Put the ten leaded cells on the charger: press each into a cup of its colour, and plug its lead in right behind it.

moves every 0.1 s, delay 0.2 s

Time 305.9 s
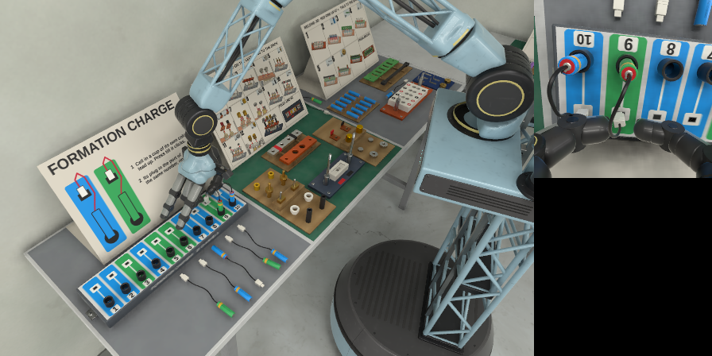C545 R458714447498600498438497421018t500478658i530624657m500519660r470624657e530561485

Rt500504500m500495500
Rm500495500
Rt500504499m500495500
Rt500505499m500495500
Rm500495500
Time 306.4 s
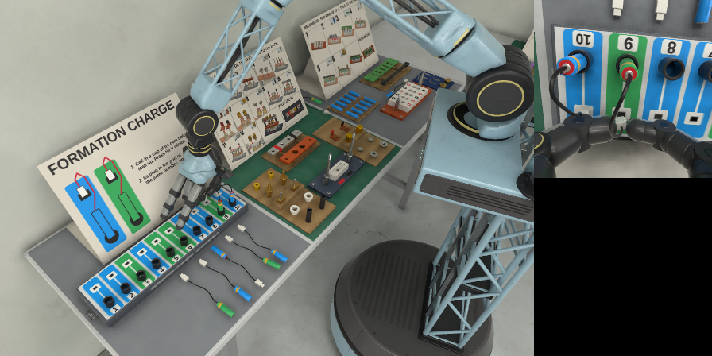C545 R458714448498600498438497422006t500482658i530624657m500512660r470624657e530561485

Rt500502498i500499501m500497498
Rt500504497i500494505m500494496r500496503
Ri500493506m500493496r500492506
Rt500505498i500492506r500492506
Ri500492506r500492506
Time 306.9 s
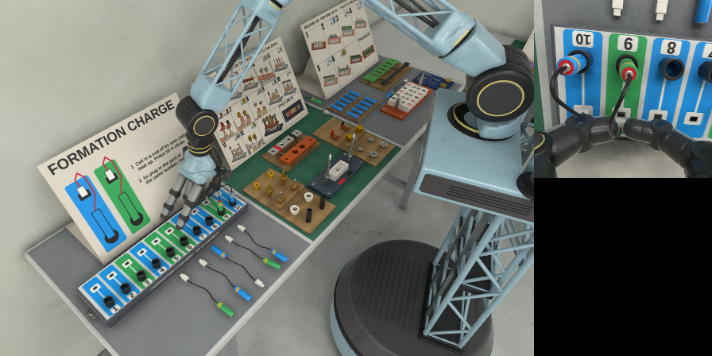C545 R458714447498600498438497422004t500483658i530620661m500510661r470620661e530561485

Ri500492506r500492506
R500499499i500492505r500492505
R501498499499501499500i500492505r500492505
R501498498498501498500i500493504r500492505
R501500499497502497500i500492504r500492504
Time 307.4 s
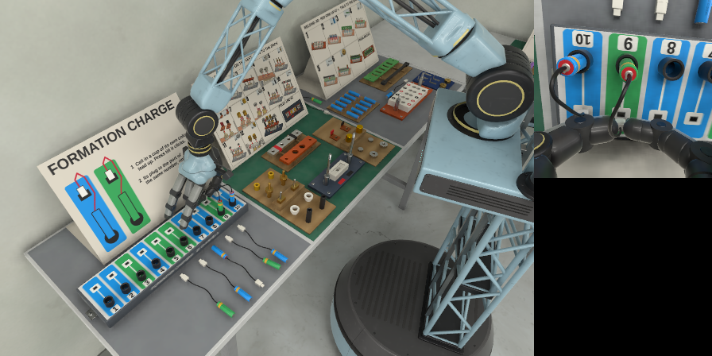C545 R458714447498600498438497422004t500483659i530609669m500510661r470609669e530561485

R502500499497502497500
R502500498497502497500
hold
hold
hold
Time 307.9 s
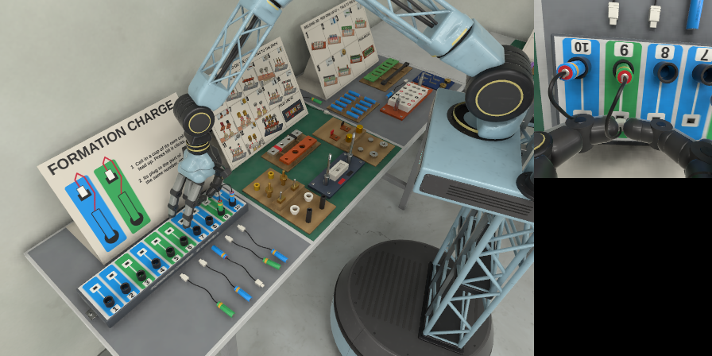C545 R459714446503600493435496424004t500483659i530601673m500510661r470600673e530564489

hold
R501500501
R501501502
R501502502
R500503501e499504503
R499503501501500501500e499501499
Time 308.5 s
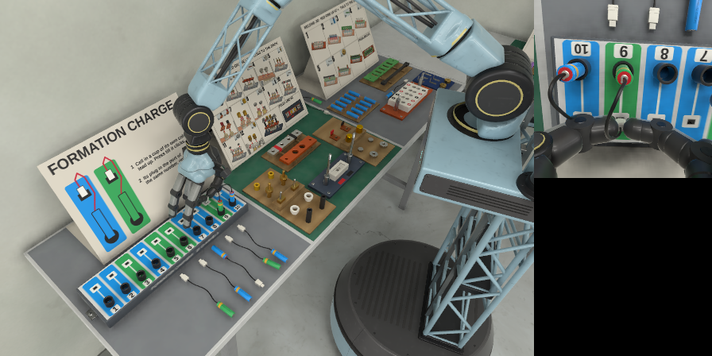C545 R459714446503600493435496424004t500483659i530600673m500510661r470600673e530564489

R499503501502500502500e499498494
R500503500502500502500e499497494
hold
hold
hold
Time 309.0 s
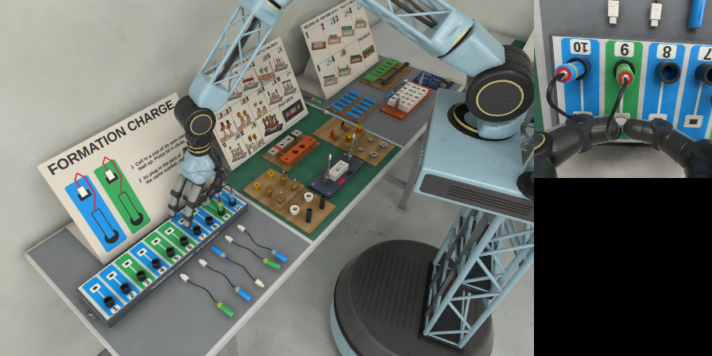C545 R459715447501600495435497424004t500483659i530600673m500511661r470600673e530563488

R500502501501500501500t500505497m500492496r500501500
R499503501502500502500t500508496m500489494
Rt500509495i500498502m500487493r500498501
R499504501i500496502r500496502
R500505501i500496502r500495502
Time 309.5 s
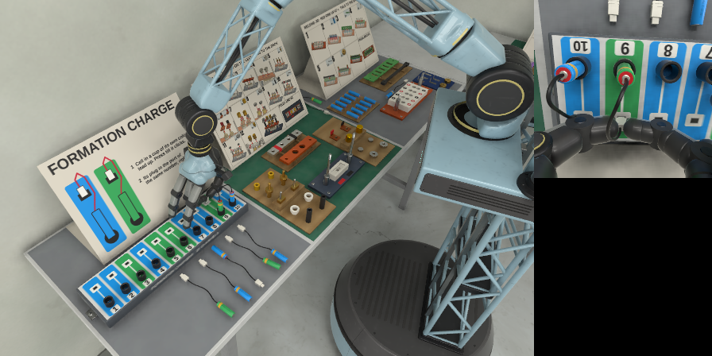C545 R459715447499600497435497424004t500483659i530600673m500511661r470601673e530562486

R500506501i500496502r500496502
hold
hold
hold
R500504501499500502500m500485492
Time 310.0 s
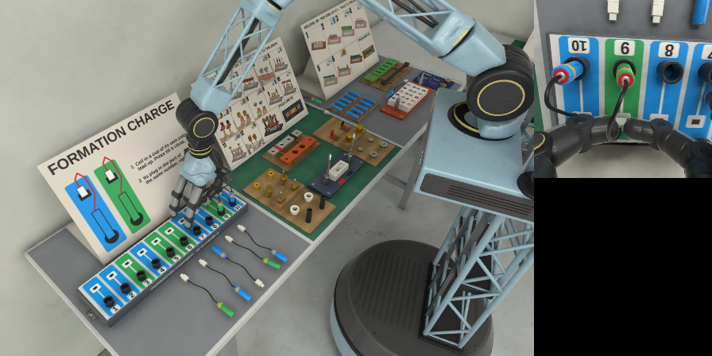C545 R458716447499600497435497424004t500483659i530596676m500511661r470595676e530562486

R500505501t500510494m500484491
R500505501i500499500
R499506501
hold
hold
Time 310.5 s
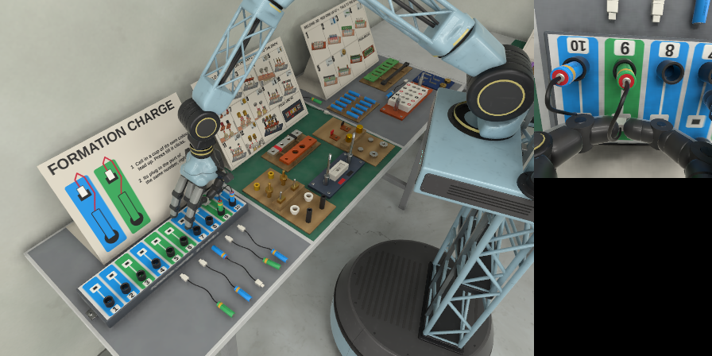C545 R459716447497600496435496424004t500483658i530594676m500511661r470595676e530562486

R500506501
R500507501
hold
hold
R500505501
R500503501
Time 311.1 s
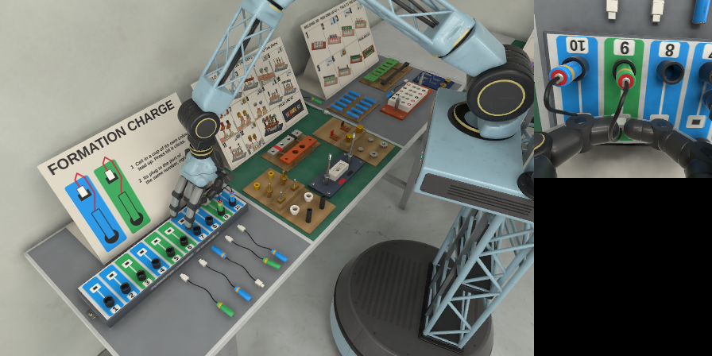C545 R458716447497600497435496424004t500483658i530594676m500511661r470595676e530562485

R500501501
R499499501
hold
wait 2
R500498501
hold
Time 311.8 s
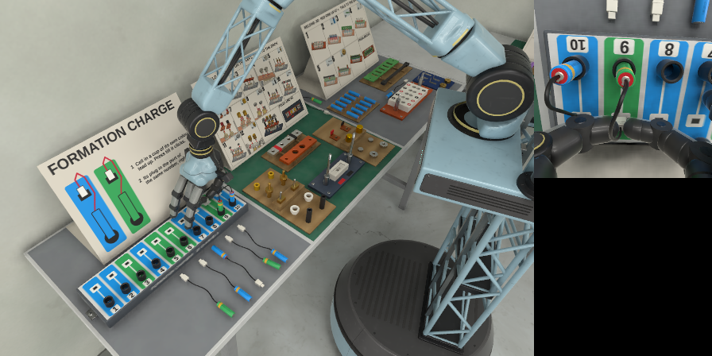C545 R458716447498600496435496424004t500483659i530594676m500510661r470595676e530562486

R500498500
hold
hold
Rt500511494i500501500m500484490
Rt500507496i500508496m500490493r500507497
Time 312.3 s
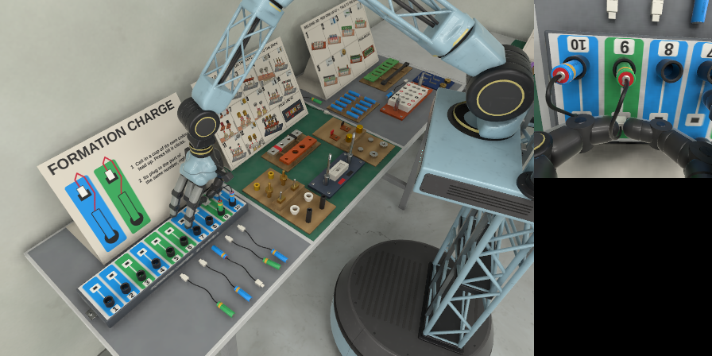C545 R458715447497600496435495424004t500483659i530594676m500510662r470595676e530562486

Rt500498499i500517491m500502497r500517491
Rt500493500i500522487m500510498r500522487
Rt500492501i500521486m500512499
Rt500492500i500515488r500515489
Rt500494499
Rt500495499m500501500
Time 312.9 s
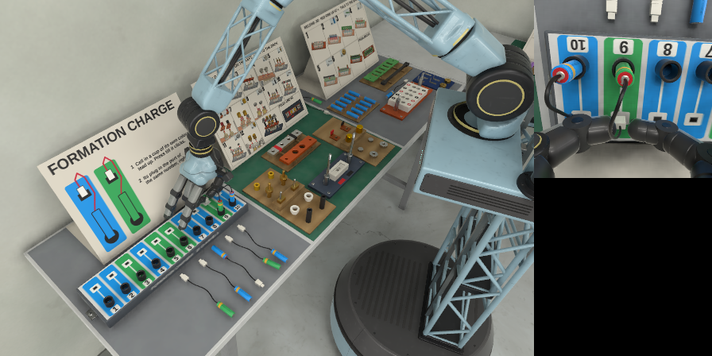C545 R458715447497600496435495424017t500479659i530618662m500519660r470617664e530561486

hold
Rr500501499
hold
Rt500498501
hold
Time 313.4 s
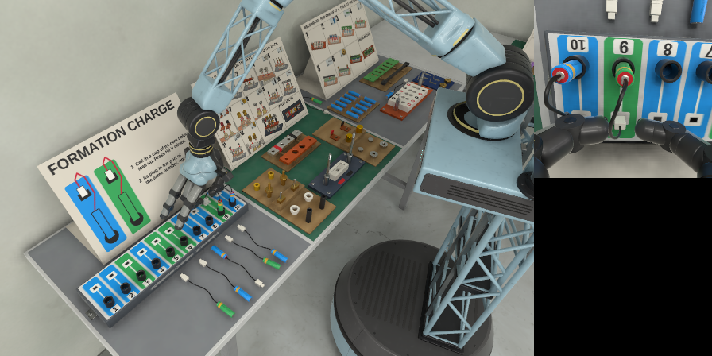C545 R458715447497600496435495424024t500475657i530624657m500522660r470624657e530561486

Rt500499502
hold
R500499501t500500502
R500494501t500500501
R500488500
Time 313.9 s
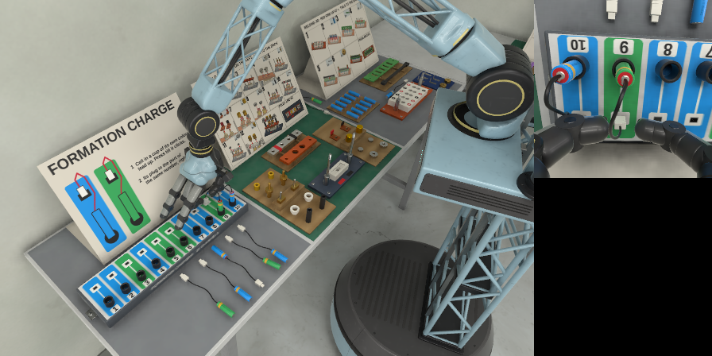C545 R458715447497600496435496424024t500475658i530624657m500522660r470624657e530561486

R500478500t500501500
R501470501
R504466503500501500500t500501499
R508465505500502500500
R514464509500503500500
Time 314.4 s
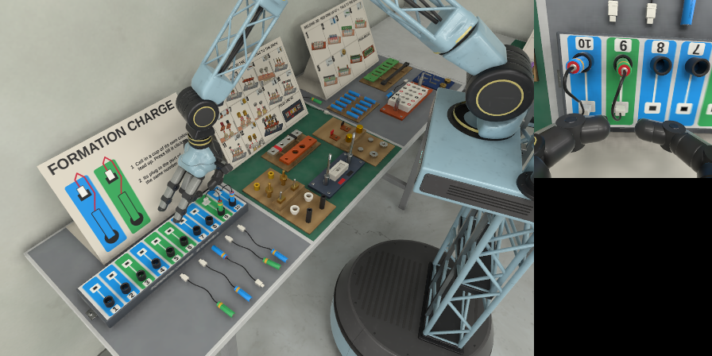C545 R458705447497600496435495424023t500475659i530624657m500522660r470624657e536553487

R520464512500505500500
R526467516499507500500e531470509
R530471520500509499500e533471510
R532476524500511499500
R533481526500513499500
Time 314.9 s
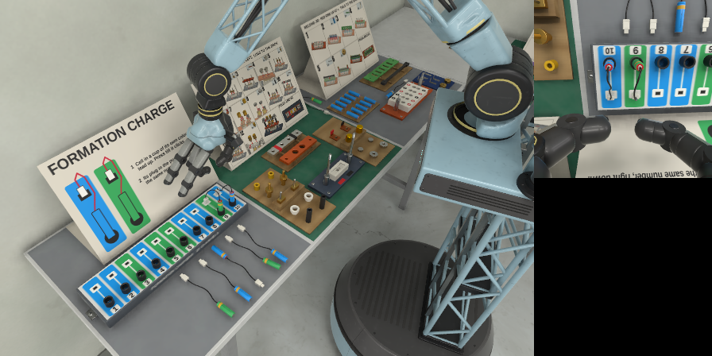C545 R469686453495600496428494431023t500476658i530624657m500522660r470625657e552537490

R534487530500514499500
R535492533500515500500
R534495535499516500500
R532496536499517500500
R532496536500517500500
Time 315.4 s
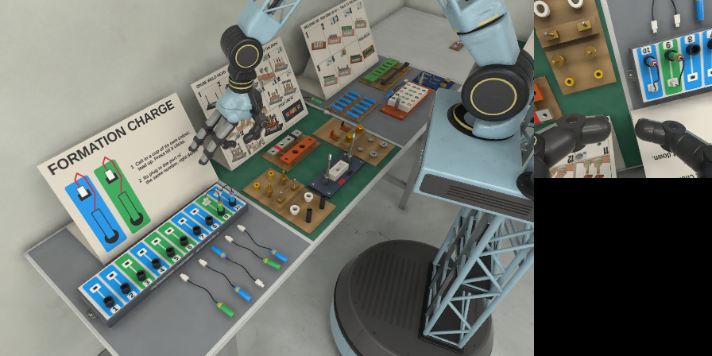C545 R487678469494600498413494451023t500476658i530624657m500522660r470625657e569524492

R534496536500517500500
R535496535500516500500
R535497535500516499500
R533498534500517499500
R532498534500517500500
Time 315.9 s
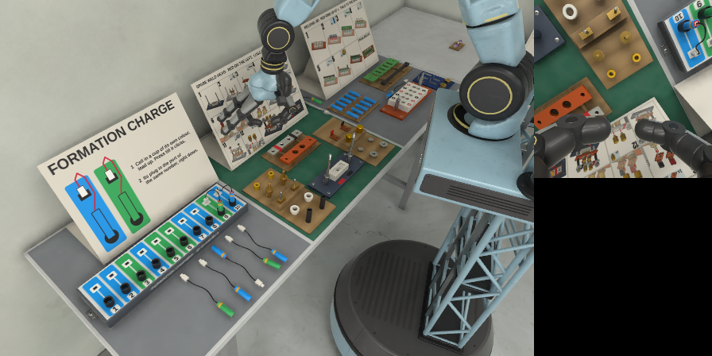C545 R505676488492600499402492480023t500476658i530624657m500522660r470625657e583516492

R533498535500517500500
R533499535500516500500e522493504
R533498536501516500500e522494504
R533497536501516500500e521493502
R533497536500516500500e519494502
